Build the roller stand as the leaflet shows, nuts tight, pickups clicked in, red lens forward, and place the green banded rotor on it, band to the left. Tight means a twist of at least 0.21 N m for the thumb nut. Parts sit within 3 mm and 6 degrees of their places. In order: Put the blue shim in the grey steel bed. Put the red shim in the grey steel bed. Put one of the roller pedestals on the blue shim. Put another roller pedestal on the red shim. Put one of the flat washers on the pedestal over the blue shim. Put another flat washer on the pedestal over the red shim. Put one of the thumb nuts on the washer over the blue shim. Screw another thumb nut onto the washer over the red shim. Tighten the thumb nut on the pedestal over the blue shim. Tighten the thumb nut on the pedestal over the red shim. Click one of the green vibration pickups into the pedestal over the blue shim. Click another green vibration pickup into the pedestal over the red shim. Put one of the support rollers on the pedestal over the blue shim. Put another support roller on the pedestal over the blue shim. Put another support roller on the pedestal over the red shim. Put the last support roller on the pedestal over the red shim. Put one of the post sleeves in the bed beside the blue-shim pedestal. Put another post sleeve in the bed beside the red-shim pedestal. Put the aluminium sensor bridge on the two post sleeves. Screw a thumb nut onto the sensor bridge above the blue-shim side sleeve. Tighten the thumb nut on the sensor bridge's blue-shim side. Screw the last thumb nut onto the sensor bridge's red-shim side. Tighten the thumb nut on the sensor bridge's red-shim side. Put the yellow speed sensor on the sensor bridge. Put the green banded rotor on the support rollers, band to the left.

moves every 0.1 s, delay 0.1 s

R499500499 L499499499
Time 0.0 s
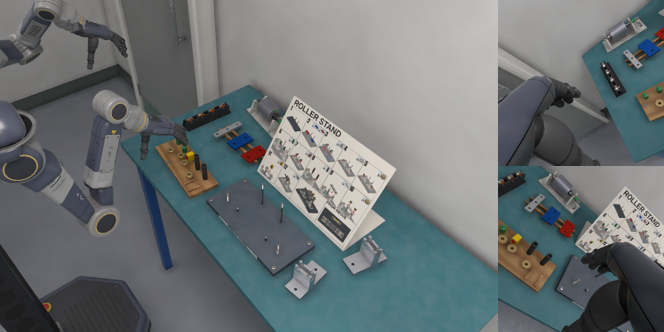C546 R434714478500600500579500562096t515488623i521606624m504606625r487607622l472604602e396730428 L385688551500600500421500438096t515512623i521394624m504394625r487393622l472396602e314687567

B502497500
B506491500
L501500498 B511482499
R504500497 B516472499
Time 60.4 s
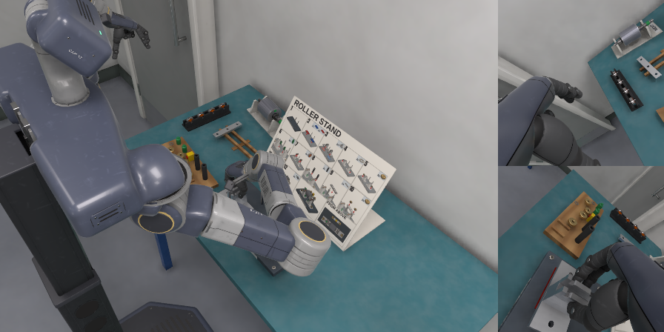C546 R487757471498600503440497580019t514529624i523563626m506564625r490542556l478542551e522691376 L400691570500600500420500439096t515511623i523396625m506394625r490460566l478461560e333682509

R499511499e498504503
R499506498e500501502
Re500500501
R500499498
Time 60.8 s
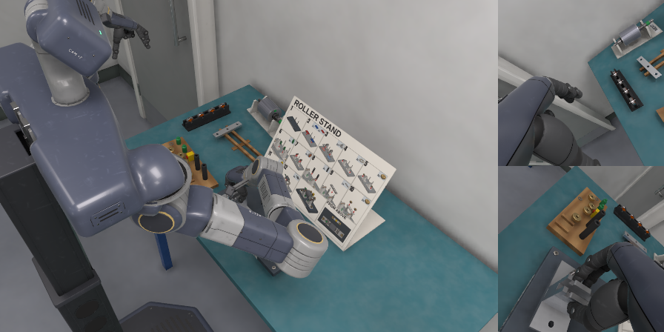C546 R486760471498600503440497580019t514529624i523563626m506564625r490542556l478542551e521692377 L400691570500600500420500439096t515511623i523396625m506394625r490460566l478461560e333682509

hold
hold
Li499498499m500507500
Li496498499m499533494
Lt500501500i494498499m499555473
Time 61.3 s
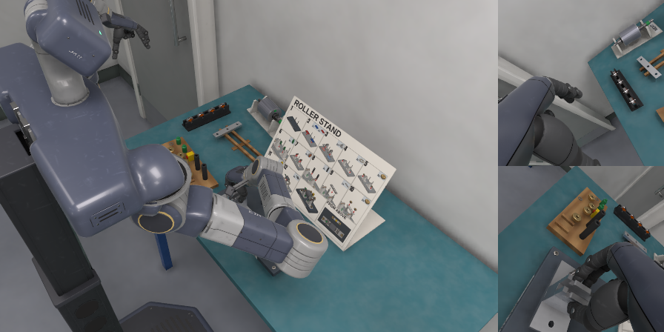C546 R486760471498600503440497580019t514529624i523563626m506564625r490542556l478542551e521692377 L399691570500600500420500439096t515511623i522397625m506399625r490460566l478461560e333682509

Li494497499m500549457
Li498498499m500527461
Li497498499m501508477
Lm501502493
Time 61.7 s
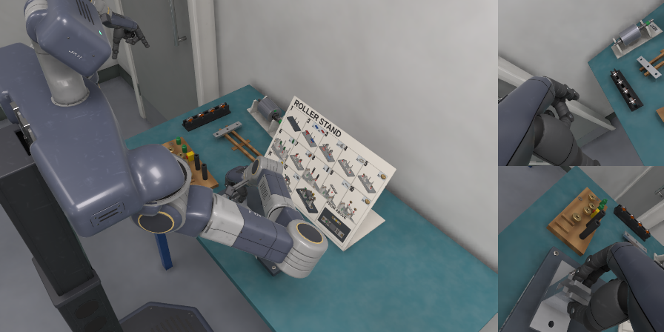C546 R486760471498600503440497580019t514529624i523563626m506564625r490542556l478542551e521692377 L399691570500600500420500439071t515512623i516396624m506457579r490460566l478461560e333682509

Li499498499m500500496
hold
R500501498t503518494i499488496m500490496r500501500 Lt500491501i500504501
Rt501506499i500496499m500497499r500501500 Lt500484501i500512502
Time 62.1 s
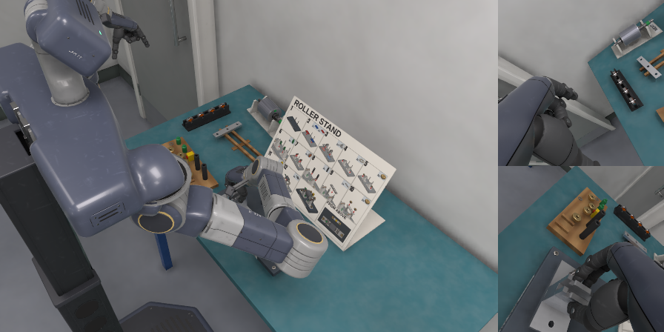C546 R486760471498600503440497580019t514529624i523563626m506564625r490542556l478542551e521692377 L399691570500600500420500439071t515512623i515395624m506457575r490460566l478461560e333682509

R500500498t500499500i500501500m500501500r500499500 Lt500485498i500517497
Rt500498500i499502500m500502500r500499500 Lt500488493i500514495
Rt500497500i499503500m500503500 Lt500488485i500512485
Rt500496500i500504500m500504500 Lt501490486i501511486
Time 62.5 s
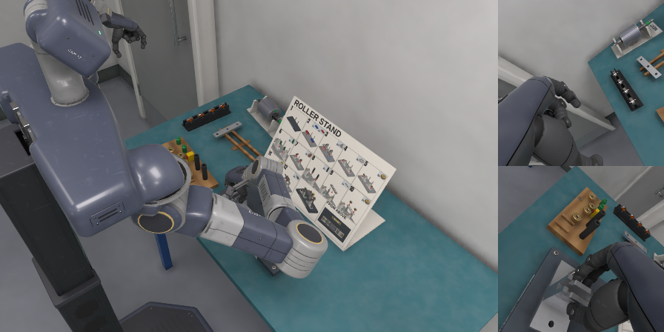C546 R486760471498600503440497580025t514526624i523566626m506566625r490542556l478542551e521692377 L400691570500600500420500439038t516490617i515416618m506457575r490460566l478461560e333682509

Rt500493500i500510500m500509500r500500503l500498504 Lt501489490i501510490
Ri501508500m500507500r500499504l500499503 Lt501490495i501510496
Rt501496501i500504500r500499507l501498505 Li501506499
Lt500497500i501505500
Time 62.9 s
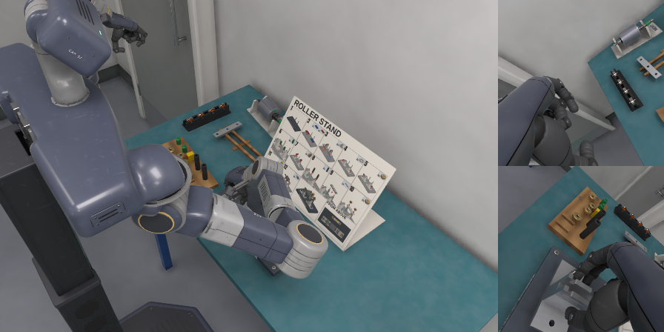C546 R486760471498600503440497580040t514520624i524575626m506574625r490541561l478540554e521692377 L400691570500600500420500439019t517477606i517429608m506457575r490460566l478461560e333682509

Rt501499500r500499504l500500502 Li500504500
Rr500500502l500500502 Li500503500
Rr500500502 Lt501497500
Rl500500502 Lt500500499i500502499
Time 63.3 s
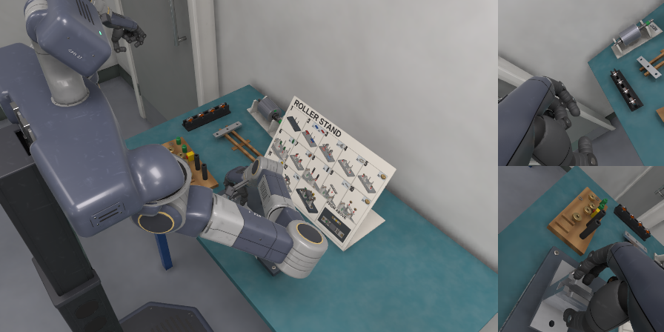C546 R486760471498600503440497580040t515519624i523574626m506575625r490540565l479539558e521692377 L400691570500600500420500439016t517476607i517433608m506457575r490460566l478461560e333682509

R500498499l500500502 L500500498500501500500t500496498i501505498m500500498r500500499l501500499
R500490499 L503507494500505500500t500499499i500501499m500499500r500500501l501500500e505512500
R500481498500501500500 L506515489500510500500t500496499i500503499m500500498r500500499l500500499e511524500
R504473492500503500500 L508523485500514500500t500500501i499498501m500500501r500500501l500500501e516534498
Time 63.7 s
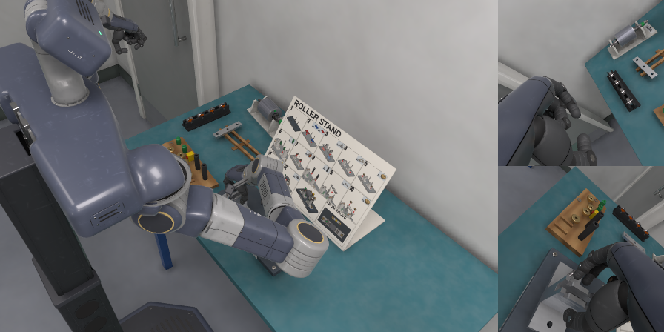C546 R486756471498600503441497580041t515519624i523574626m506575625r490540566l478539559e522690376 L401695568500600500416500446012t517473606i518435606m506457573r490460566l479461559e335687509

R509469485500506500500 L510529482500518500500e516533495
R517471473500511500500 L511531480500519500500
R524475462500515500500e496481452 L511530480500519500500
R527477456499517500500e491479446 L510530480500519500500
